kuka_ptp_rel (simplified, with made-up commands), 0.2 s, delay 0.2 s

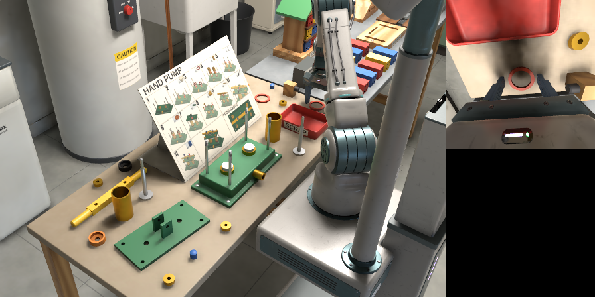R joints 45 46 -13 95 15 41 -158, 378 -448 12, 0 0 -100, 100 4 0, 69. Torso joints 505. Base. Camera -292 920 965, 49 -62 -61, -78 -63 0

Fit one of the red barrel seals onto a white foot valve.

PTP_REL {A1 -0.16, A2 0.01, A3 -0.12, A4 0.02, A5 -0.07, A6 -0.09, A7 0.18}
GRIP(72.0)
